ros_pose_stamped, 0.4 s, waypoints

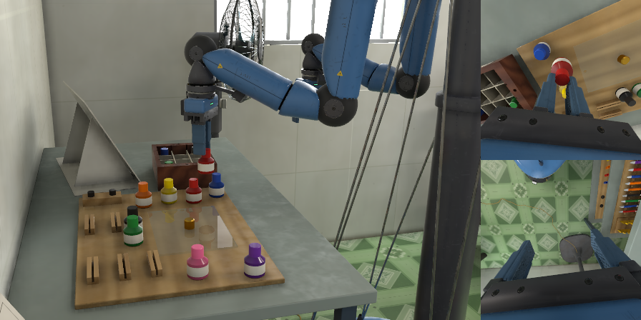R 390 -216 120, 0 0 -100, 54 84 0, 94. L 385 341 145, 0 1 -100, -29 96 1, 20. Base. Camera -396 1317 496, 54 -79 -29, -82 -57 1
right_pose: {position: {x: 0.3903, y: -0.2160, z: 0.1201}, orientation: {x: 0.282, y: 0.959, z: 0.000, w: 0.001}}
right_gripper: {position: 0.0940}
left_pose: {position: {x: 0.3853, y: 0.3410, z: 0.1449}, orientation: {x: 0.147, y: -0.989, z: -0.004, w: 0.000}}
left_gripper: {position: 0.0201}
base: {forward: 0.0000, left: 0.0000, turn_left: 0.000}

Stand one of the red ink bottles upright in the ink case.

right_pose: {position: {x: 0.3904, y: -0.2160, z: 0.1201}, orientation: {x: 0.282, y: 0.959, z: 0.001, w: 0.001}}
left_pose: {position: {x: 0.4971, y: 0.2168, z: 0.1375}, orientation: {x: 0.020, y: -1.000, z: 0.001, w: -0.002}}
left_gripper: {position: 0.0002}
base: {forward: 0.0000, left: 0.0001, turn_left: 0.000}
